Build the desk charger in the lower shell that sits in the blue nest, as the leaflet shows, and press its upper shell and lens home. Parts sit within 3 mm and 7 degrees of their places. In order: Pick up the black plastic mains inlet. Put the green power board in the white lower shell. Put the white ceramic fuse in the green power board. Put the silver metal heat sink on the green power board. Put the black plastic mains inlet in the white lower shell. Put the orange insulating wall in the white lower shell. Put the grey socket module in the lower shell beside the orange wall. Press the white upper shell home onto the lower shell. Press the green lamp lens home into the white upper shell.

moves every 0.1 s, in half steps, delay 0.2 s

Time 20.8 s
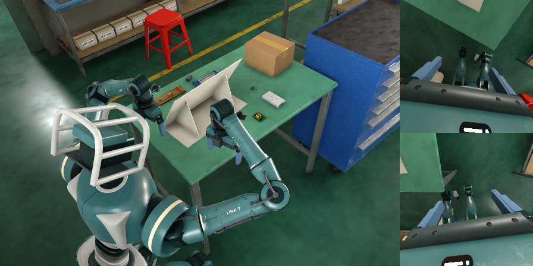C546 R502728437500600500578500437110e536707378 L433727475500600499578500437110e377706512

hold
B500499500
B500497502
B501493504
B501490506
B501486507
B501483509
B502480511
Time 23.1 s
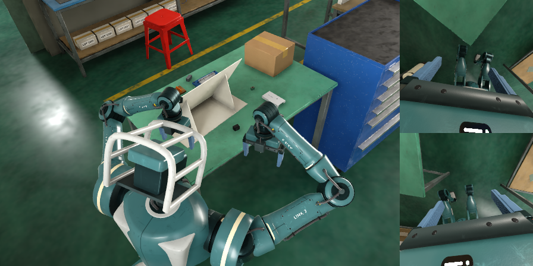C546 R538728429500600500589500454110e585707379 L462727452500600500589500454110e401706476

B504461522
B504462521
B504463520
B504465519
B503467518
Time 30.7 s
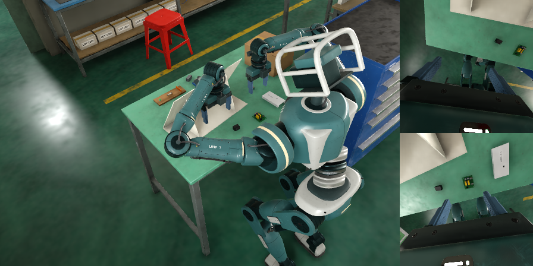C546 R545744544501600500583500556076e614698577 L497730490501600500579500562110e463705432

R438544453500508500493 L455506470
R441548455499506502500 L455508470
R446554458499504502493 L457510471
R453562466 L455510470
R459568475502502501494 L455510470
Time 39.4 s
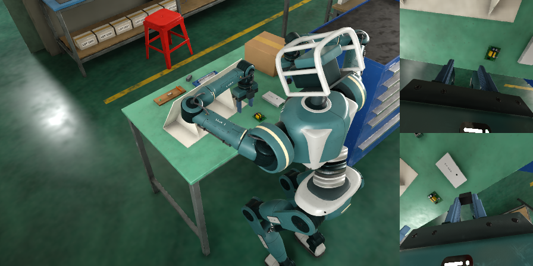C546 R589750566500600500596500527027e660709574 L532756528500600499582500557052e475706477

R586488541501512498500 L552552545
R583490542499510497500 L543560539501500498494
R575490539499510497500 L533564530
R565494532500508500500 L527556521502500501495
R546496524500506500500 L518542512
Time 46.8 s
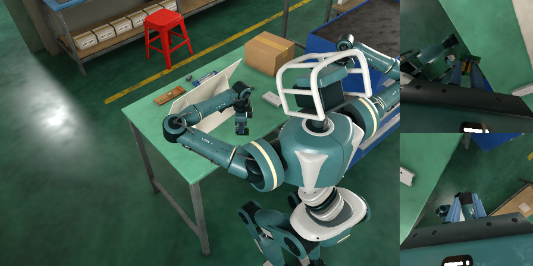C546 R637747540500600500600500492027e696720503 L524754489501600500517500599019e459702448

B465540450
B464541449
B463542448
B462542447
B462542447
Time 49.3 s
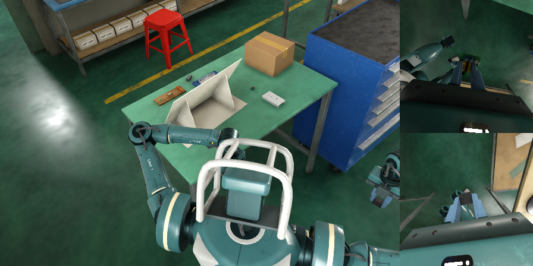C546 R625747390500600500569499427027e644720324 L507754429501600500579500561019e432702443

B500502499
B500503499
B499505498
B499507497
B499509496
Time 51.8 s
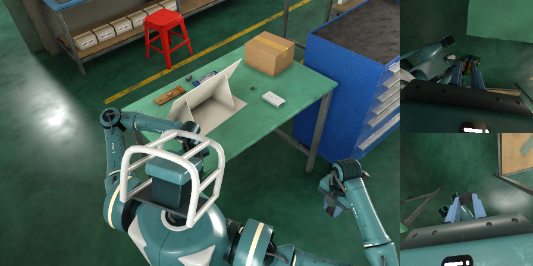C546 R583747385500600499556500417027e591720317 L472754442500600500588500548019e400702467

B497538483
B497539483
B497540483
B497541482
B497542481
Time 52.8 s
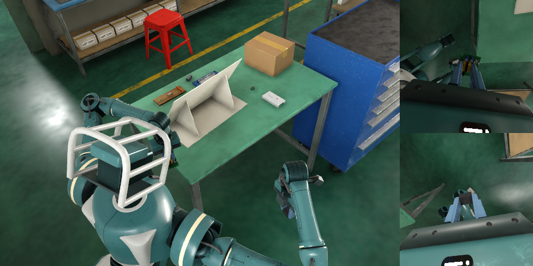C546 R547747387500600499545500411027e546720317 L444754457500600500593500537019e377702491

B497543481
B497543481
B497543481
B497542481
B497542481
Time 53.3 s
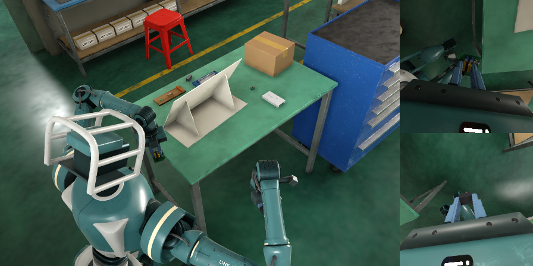C546 R530747389500600499540499408027e527720320 L432754466500600500595500531019e367702502

B497542482
B497542482
B497541482
B497541482
B497540483
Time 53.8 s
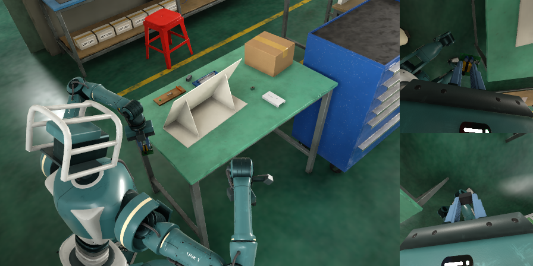C546 R510747393500600499533500406027e499720325 L417754477500600499597500524019e355702520

B497540483
B497539483
B497538483
B497537483
B497536484
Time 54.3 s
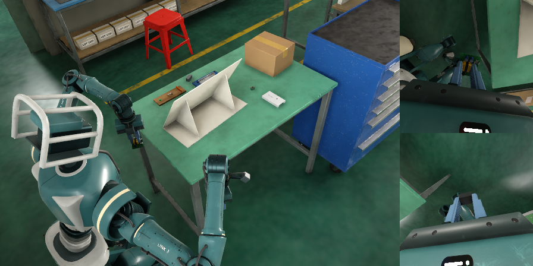C546 R493747398500600499527500404027e478720330 L406754487500600499598500518019e346702534

B497535485
B497534485
B498533486
B498531486
B498530487
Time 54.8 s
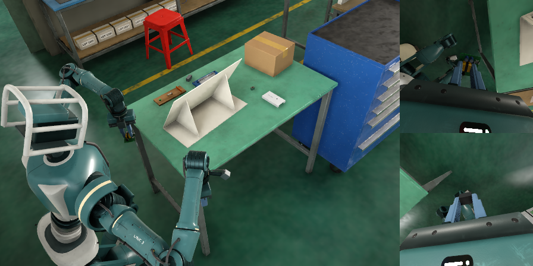C546 R478747403500600499521500402027e460720336 L396754497500600499599500512019e339702547

B498529487
B498528488
B498526488
B498524489
B498522490
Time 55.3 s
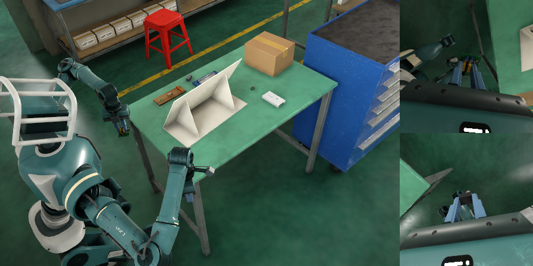C546 R466747408500600499517499401027e445720342 L389754506500600499600500507019e335702558

B498521491
B498520492
B498518492
B499516493
B499515493
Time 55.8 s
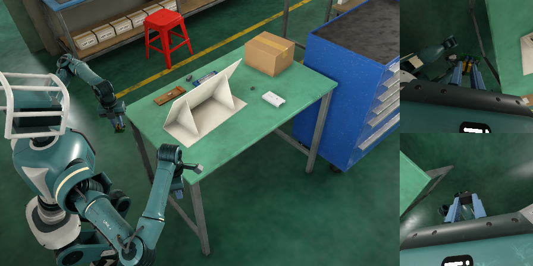C546 R458747412500600499514499401027e434720347 L384754512500600499600500504019e331702566

B499513494
B499512495
B499510496
B499508497
B499505497
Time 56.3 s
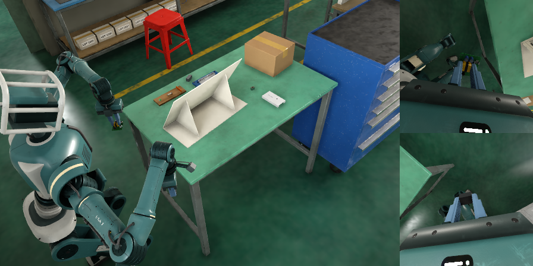C546 R453747414500600499512499401027e428720350 L381754516500600499600500502019e329702571

B500503498
B500502499
hold
hold
hold
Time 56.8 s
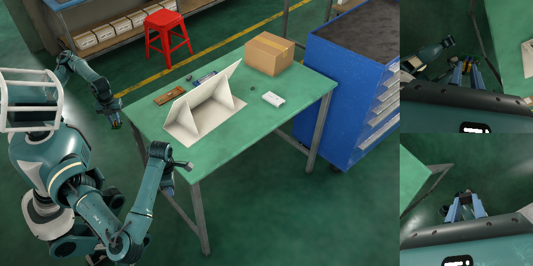C546 R452747415500600499511499401027e426720350 L380754517500600499600500502019e329702572

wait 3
B500502499
B500503499
B500505498
B501507497
B501509496
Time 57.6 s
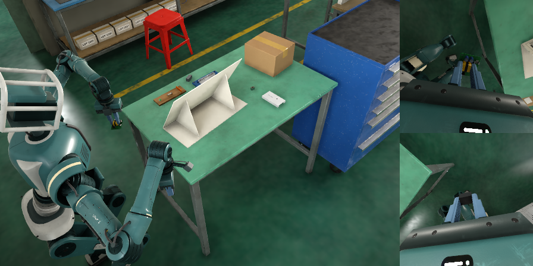C546 R451747415500600499511499401027e425720351 L380754517500600499600500501019e328702573

B501511496
B501512495
B501514494
B501516493
B501518493
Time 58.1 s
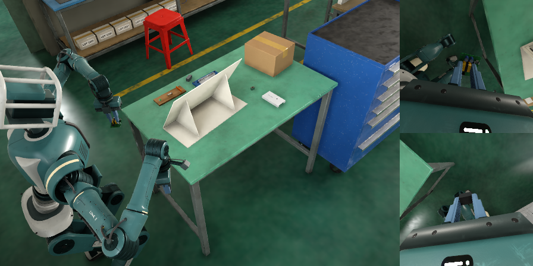C546 R448747418500600499509499400027e421720354 L378754521500600499600500500019e328702578

B502519492
B502520492
B502522491
B502524490
B502526489
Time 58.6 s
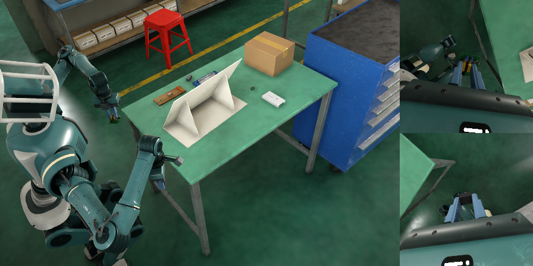C546 R442747423500600500507500400027e413720360 L375754528500600499600500497019e326702587

B502527489
B502528488
B502529488
B503531487
B503532487
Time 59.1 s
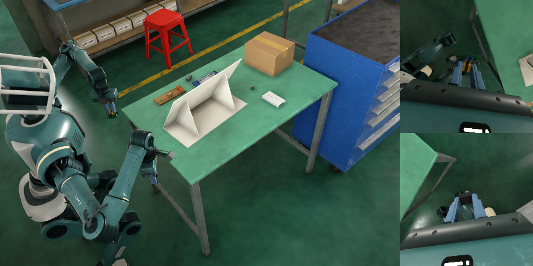C546 R434747430500600500502500400027e402720369 L371754538500600499600500493019e325702599

B503533486
B503534486
B503535485
B503536485
B503537485
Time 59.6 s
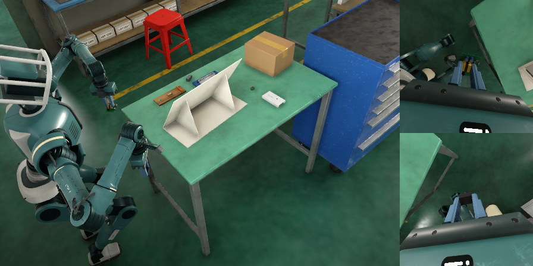C546 R425747439500600500498500400027e391720378 L367754549500600499599500488019e324702612

B503538485
B503539484
B504540483
B504540483
B504541483
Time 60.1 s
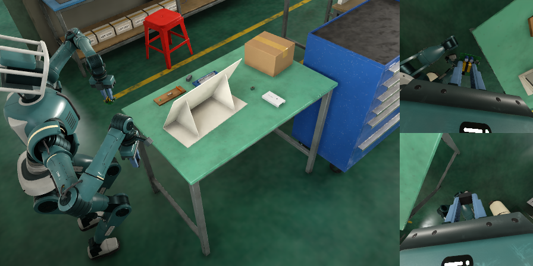C546 R414747451500600500492500400027e377720392 L363754564500600499599500483019e323702629

B503541483
B503542482
B504543482
B504543483
B504543483
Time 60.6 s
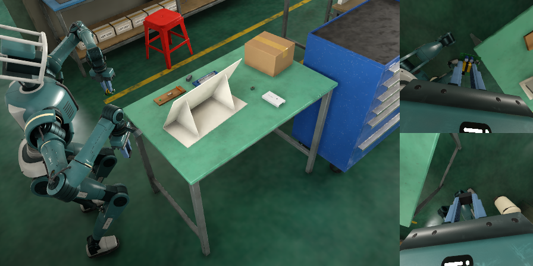C546 R402747465500600500486500401027e360720411 L359754582500600499597500476019e324702651

B504542482
B504543482
B504543482
B504543482
B504542482
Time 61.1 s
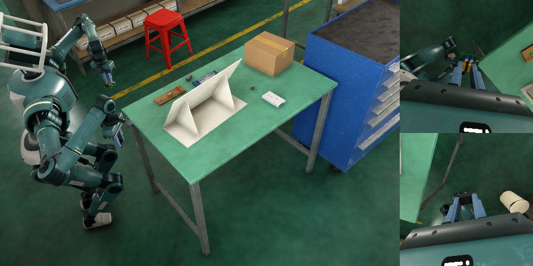C546 R392747480500600500479500402027e347720429 L356754600500600499595500470019e325702671

B503542483
B503541483
B504541483
B504541483
B504541483
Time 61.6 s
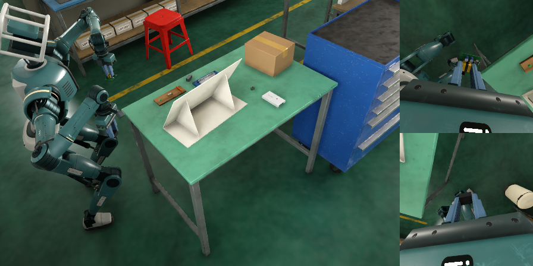C546 R383747495500600500473500404027e334720447 L355754617500600499593500464019e329702689

B503540483
B503539484
B503538484
B503538484
B503537485
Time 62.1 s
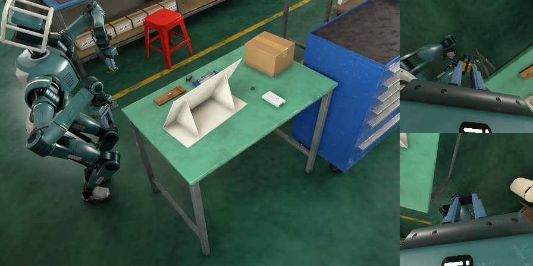C546 R376747509500600500468500405027e326720461 L354754632500600499591500459019e332702704

B503536486
B503534486
B503533486
B503533486
B503532487
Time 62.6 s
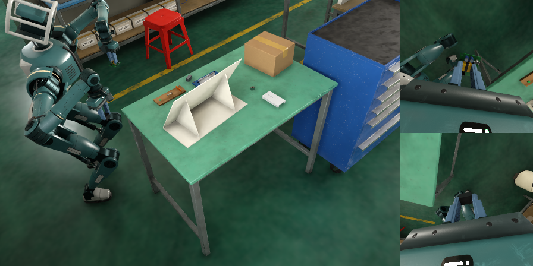C546 R369747524500600500462499407027e315720481 L355754648500600499589500453019e337702723

B503530488
B502528488
B502527488
B502526489
B502524490
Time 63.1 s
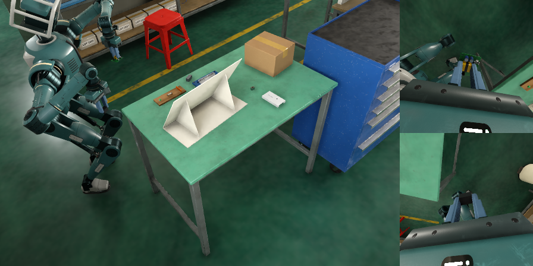C546 R364747536500600500458499409027e309720495 L356754660500600499586500449019e342702736

B502523491
B502521491
B502520492
B501518493
B501516493
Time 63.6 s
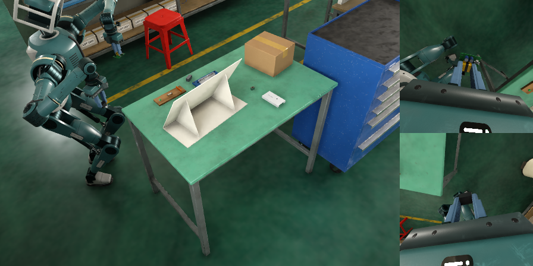C546 R361747545500600500455499411027e304720506 L357754670500600499584500446019e345702745

B501515494
B501513495
B501511495
B501509496
B501508497
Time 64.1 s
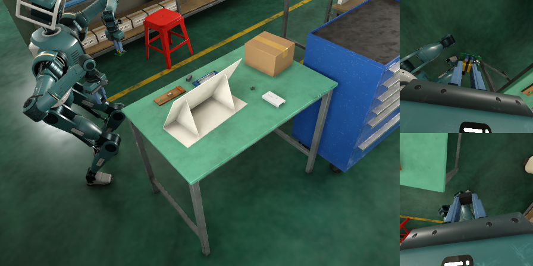C546 R359747551500600500453499412027e302720513 L358754676500600499583500445019e348702751

B500506498
B500504498
hold
B501502499
B502503497
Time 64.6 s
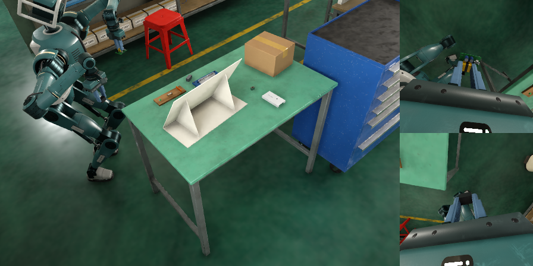C546 R358747554500600500452499412027e301720515 L358754678500600499583500444019e349702753

B505506492
B508509488
B511513483
B514516480
B516519475
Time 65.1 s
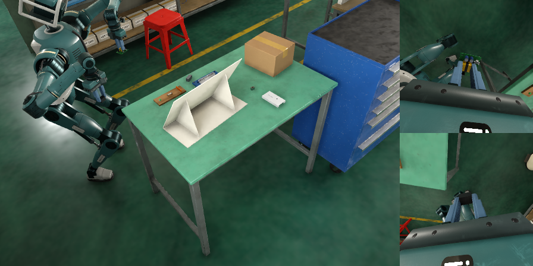C546 R358747554500600500450500414027e299720518 L362754679500600499581500442019e355702755

B519521472
B521524468
B524526465
B526529461
B528531458
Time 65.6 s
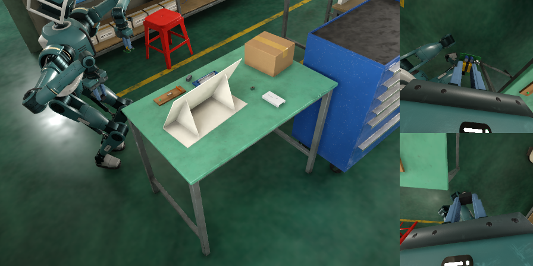C546 R358747558500600500441500419027e296720528 L374754681500600499575500434019e376702757

B530533456
B531534454
B533536451
B534537450
B535538449
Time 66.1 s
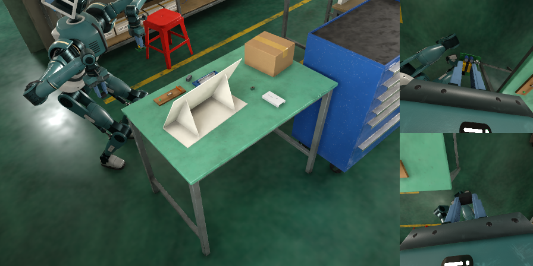C546 R358747562500600500431500428027e292720541 L391754683500600499565500424019e401702758

B536539448
B537539447
B536539447
B536539447
B536539446
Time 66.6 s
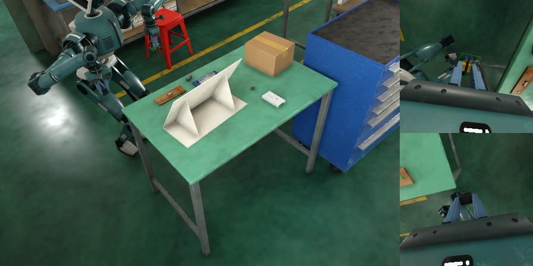C546 R360747569499600500417499444027e291720563 L417754680500600500548500412019e445702750

B536538448
B535538449
B533536452
B531535453
B530533455
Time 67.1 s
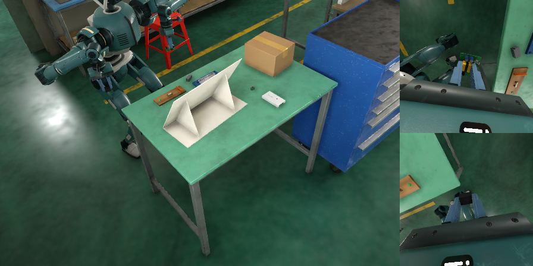C546 R362747574499600500409500459027e293720578 L437754674499600500532500405019e474702740

B529532457
B527530460
B524527463
B522525467
B520522471
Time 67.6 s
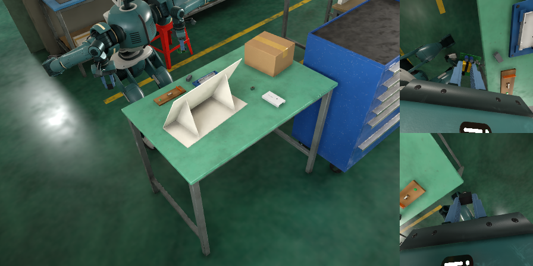C546 R365747579499600500403500474027e297720594 L455754665499600500517500401019e502702724

B518520474
B515517478
B511514482
B509510486
B506507490
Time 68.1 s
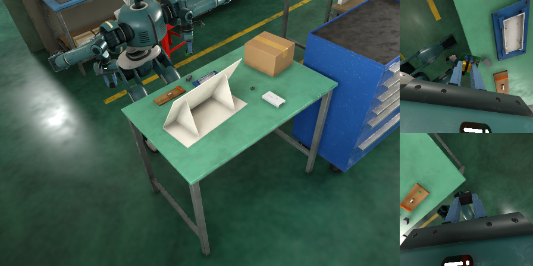C546 R367747581499600500401499484027e301720603 L465754658499600500506500400019e518702712

B503504495
hold
hold
hold
hold
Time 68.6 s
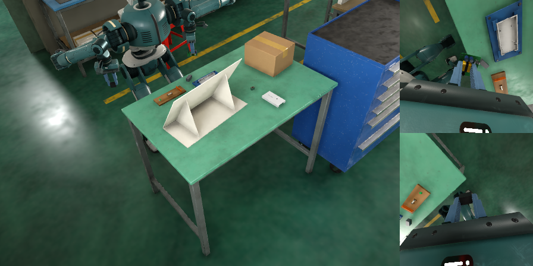C546 R367747582499600500401499487027e302720606 L468754656499600500503500400019e523702708

hold
B504500500
B516500499
B532499499
B546499498
B554499498
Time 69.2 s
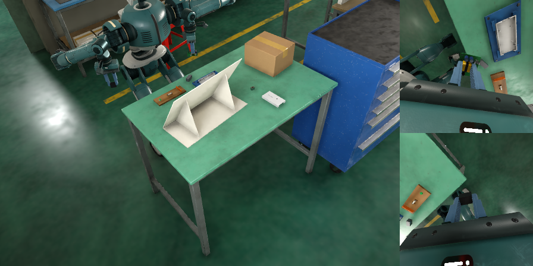C546 R369747579500600500401500487027e306720602 L470754653500600499503499400019e526702703

B553499498
B546499498
B533499499
B516500499
hold
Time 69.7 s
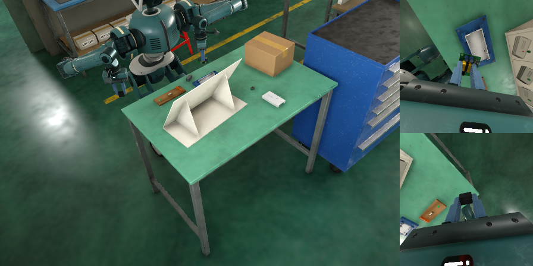C546 R384747558499600500401499488027e320720582 L485754631499600500503500400019e541702682

hold
hold
hold
hold
hold
